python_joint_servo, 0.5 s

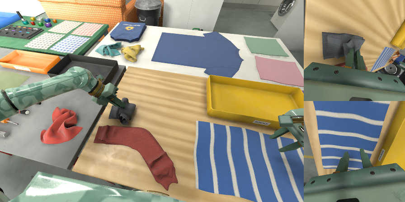R joints 73 82 -79 124 111 -99 -35, 353 -375 982, 0 0 -100, 95 31 0, 33. L joints 51 57 -64 98 114 -68 52, 458 217 908, 8 -59 -81, 10 -80 59, 6. Torso joints 375. Base. Head 10 52. Camera 127 13 1405, 61 11 -79, 17 -99 0
right.servo_j([1.271, 1.425, -1.379, 2.162, 1.943, -1.730, -0.613])
right.gripper.move(0.033)
left.servo_j([0.895, 0.995, -1.112, 1.709, 1.993, -1.181, 0.909])
left.gripper.move(0.006)
torso.move(0.375)
base.move(0.000, 0.000, 0.000)
head.move(0.173, 0.907)

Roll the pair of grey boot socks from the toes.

left.servo_j([0.797, 1.008, -1.064, 1.646, 2.074, -1.091, 0.738])
left.gripper.move(0.004)
